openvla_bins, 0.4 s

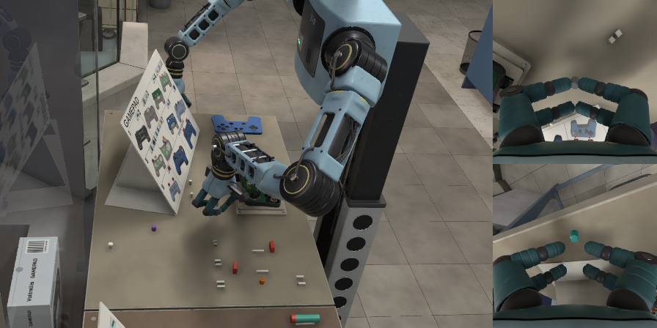R -255 -155 1970, -17 91 37, 97 22 -9, 22, tips 19 -19 109, 19 19 109, -19 19 109, -19 -19 109. L -85 122 1581, -20 75 63, -67 36 -65, 6, tips 19 11 109, 19 -11 109, -19 -8 107, -19 8 106. Base. Camera 1069, 12 -80 -58

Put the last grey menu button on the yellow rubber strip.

128 128 128 128 128 128 51 128 128 128 128 128 128 128 128 128 128 128 128 161 90 185 128 128 128 0 128 128 128 128 128 128 128 128 128 128 128 128 128 128 128
